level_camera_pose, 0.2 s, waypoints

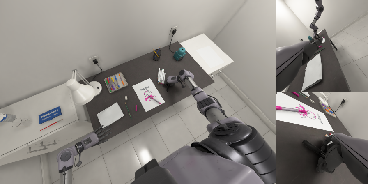R 314 867 413, 0 100 0, -97 0 26, 12, tips 16 27 108, 22 65 109, 5 43 75, -11 40 66, -27 38 60. L -273 770 -69, 24 96 17, -78 29 -55, 29, tips 56 -104 75, 30 -143 97, 5 -154 102, -20 -145 97, -44 -122 85. Base. Camera 1615, 0 93 36, 100 0 0
R579717353500600500403500526012t500500500i500500500m500500500r500500500l500500500 L432692233524596517422529445029t500500500i500500500m500500500r500500500l500500500 B500500500

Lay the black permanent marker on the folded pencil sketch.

R579717353500600501404500527009t500501500i500495500 Li500501501r500500501l500501501
